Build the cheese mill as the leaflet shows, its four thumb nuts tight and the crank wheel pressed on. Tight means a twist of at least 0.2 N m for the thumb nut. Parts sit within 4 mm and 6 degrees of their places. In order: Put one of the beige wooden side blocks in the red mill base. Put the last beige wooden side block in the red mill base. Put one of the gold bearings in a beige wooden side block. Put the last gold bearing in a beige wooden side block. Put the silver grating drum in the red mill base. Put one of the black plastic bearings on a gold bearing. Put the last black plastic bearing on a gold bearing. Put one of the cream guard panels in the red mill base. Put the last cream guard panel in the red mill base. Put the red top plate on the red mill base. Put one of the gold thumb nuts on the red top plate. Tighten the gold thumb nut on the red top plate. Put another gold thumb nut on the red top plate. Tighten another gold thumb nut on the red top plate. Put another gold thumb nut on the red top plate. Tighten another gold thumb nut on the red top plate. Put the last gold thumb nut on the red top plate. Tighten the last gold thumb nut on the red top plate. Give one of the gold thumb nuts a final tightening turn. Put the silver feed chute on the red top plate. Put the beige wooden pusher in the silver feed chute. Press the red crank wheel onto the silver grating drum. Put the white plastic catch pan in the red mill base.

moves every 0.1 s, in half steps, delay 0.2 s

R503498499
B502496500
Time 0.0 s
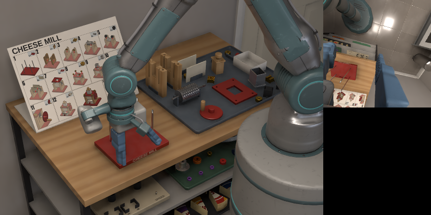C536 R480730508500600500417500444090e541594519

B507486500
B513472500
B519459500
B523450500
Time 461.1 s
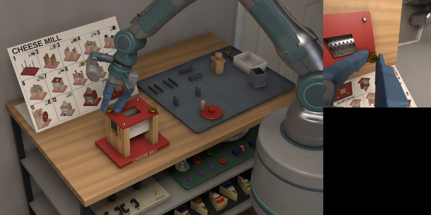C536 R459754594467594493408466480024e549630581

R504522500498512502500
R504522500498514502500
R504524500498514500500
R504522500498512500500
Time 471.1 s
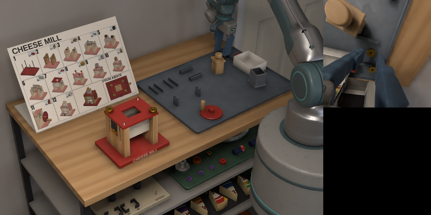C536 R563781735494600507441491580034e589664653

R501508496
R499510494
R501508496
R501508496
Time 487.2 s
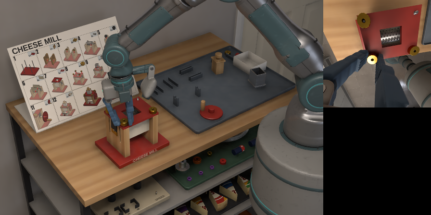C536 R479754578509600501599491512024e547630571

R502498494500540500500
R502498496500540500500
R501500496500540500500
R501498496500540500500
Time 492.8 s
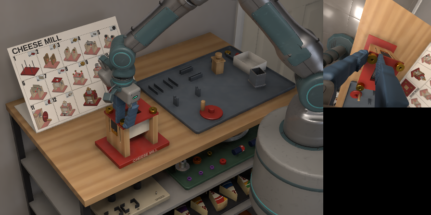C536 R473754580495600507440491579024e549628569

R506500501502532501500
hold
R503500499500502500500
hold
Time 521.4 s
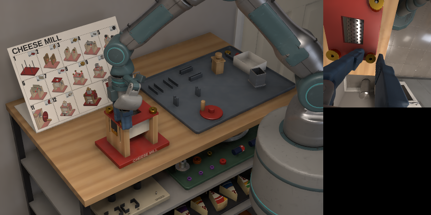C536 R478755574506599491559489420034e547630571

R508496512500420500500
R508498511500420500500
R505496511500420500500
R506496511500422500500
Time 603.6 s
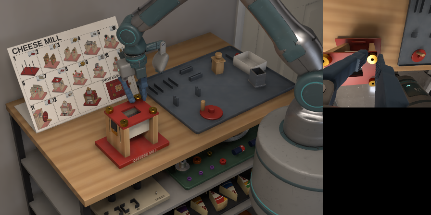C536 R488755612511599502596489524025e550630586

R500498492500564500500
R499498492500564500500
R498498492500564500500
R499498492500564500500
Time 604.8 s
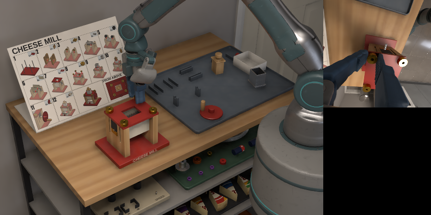C536 R486755608505599490542489410025e552630588

R497498497500564500500
R496498498500564502500
R496498498500562502500
R496498500500562500500
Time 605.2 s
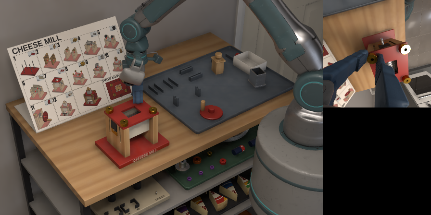C536 R484755608500599489497489401025e553629588

R496498501500562500500
R496496501500564500500
R497496504500564500500
R498496504500562500500
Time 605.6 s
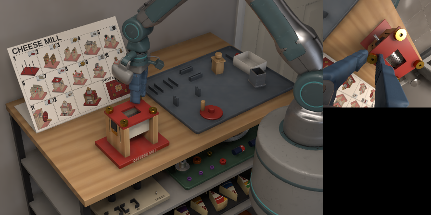C536 R483755608495599491454489412025e554628588

R498496504498562501500
R499496504499564501500
R498496506500564500500
R500496504500562500500
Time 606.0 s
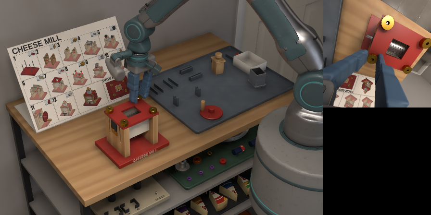C536 R482755609491599494420489441025e554628587

R500496504502560501500
R501496503502546501500
R502496502500530502500
R502496500500522502500
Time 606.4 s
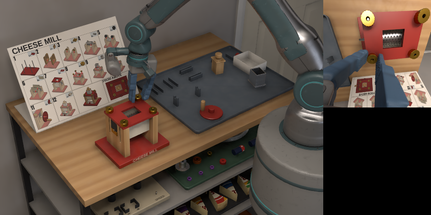C536 R481755611490599499402489481025e555627586

R502496500500522500500
R502496500500520500500
R502496500500524500500
R502496502500538502500
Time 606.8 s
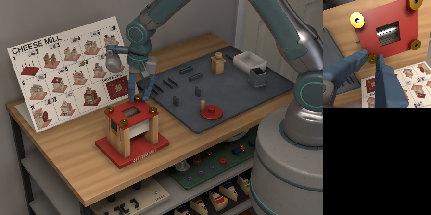C536 R481755611489599500401489498025e555627586

R502496504500552502500
R505496505500560500500
R505496505500560500500
R503496503500546500500
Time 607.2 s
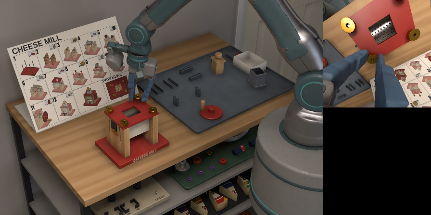C536 R481755612490599504404489528025e555627585

R504496503501532502500
R503496501501524502500
R503496501500520500500
R503496500500520500500
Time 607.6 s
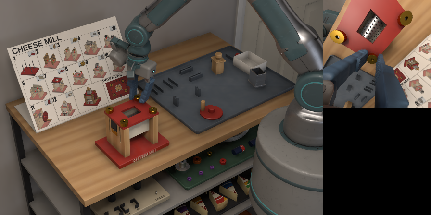C536 R482755613491599507417489555025e554627585

R503496500500524500500
R504496502501538502500
R507496502501552501500
R509496502501560501500
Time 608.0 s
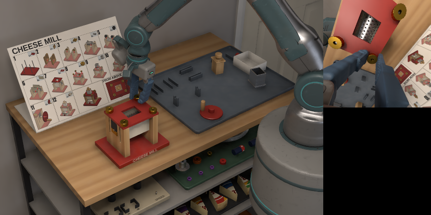C536 R482755614493599508428490569025e554627585

R510498503500564500500
R511496501500564500500
R510496502500558500500
R508496500500538500500
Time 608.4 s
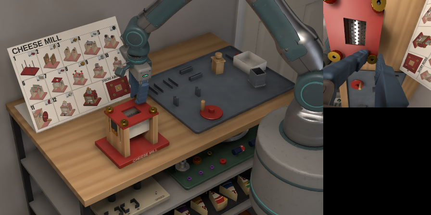C536 R483755614497599510464489593024e553628584

hold
hold
hold
R504496498500500500514
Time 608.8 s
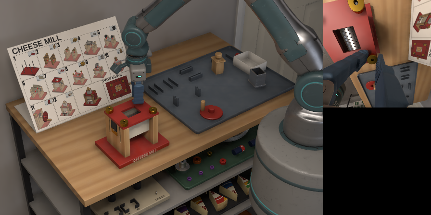C536 R484755615499599511486489598024e553628584

R504496498500500500510
hold
hold
R502498500
R504498504
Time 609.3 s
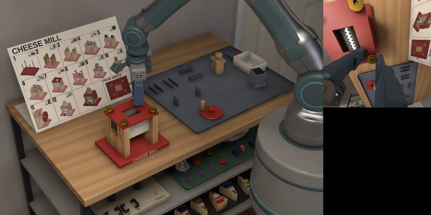C536 R484755615499599511486489598034e553628584

R500498504500482500500
R496498502500452500500
R492498497500428502500
R491498496499420502500
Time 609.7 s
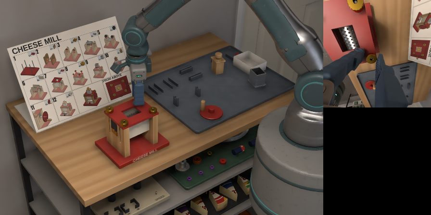C536 R484755615498599511477489597034e553628585

R493498495500420500500
R494498494500420500500
R496498492500420500500
R498498491501420501500
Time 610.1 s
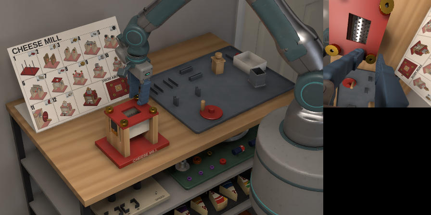C536 R481755614493599508429489569034e554628585

R498498489501420502500
R499498489500420500500
R500498487498420501500
R502498488498418500500
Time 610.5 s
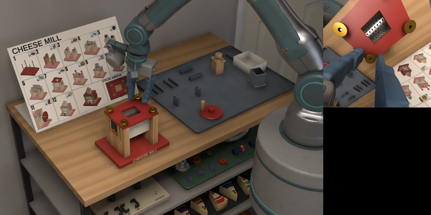C536 R480755612490599503402489519034e554627586

R506496488500418502500
R508496487500420500500
R510496486500420500500
R509498489500420500500
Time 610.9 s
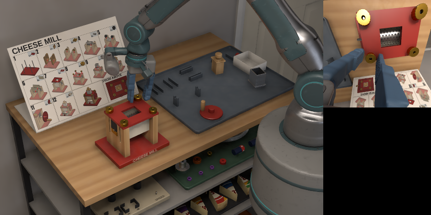C536 R480755610490599496408489462034e554628587

R511498490499420502500
R512496492500420500500
R512496492500420500500
R513496494500420500500
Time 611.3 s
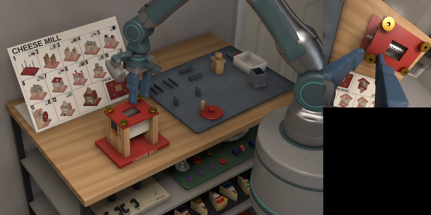C536 R482755608493599491444489418034e554628587

R514498496499420498500
R514498498500420500500
R516500500500420500500
R516498502500420500500
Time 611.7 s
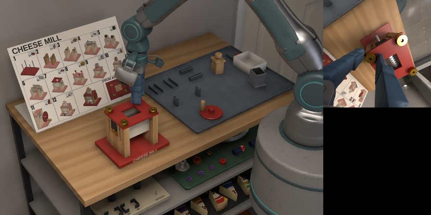C536 R484755607499599489498489401034e552629587

R514496504500422500500
R513496506500422500500
R514498507501420498500
R512498508500420500500
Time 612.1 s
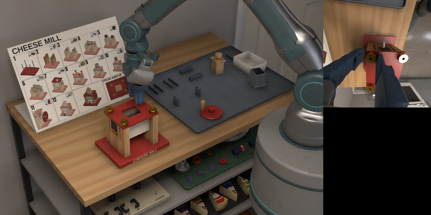C536 R486755607505599491552489415034e552630587

R509498508500420500500
R509498511500420500500
R508498509500420500500
R507498512500420500500
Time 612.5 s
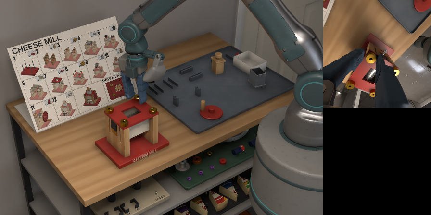C536 R488755609510599495590489458034e551630587

R505498511502420499500
R503498510502420500500
R500498508500420500500
R497498508500422500500
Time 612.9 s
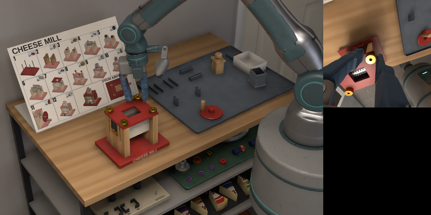C536 R489755612511599502597489521034e551630586

R495498509500420500500
R495498506500420500500
R496498502500438500500
R499498499501468499500
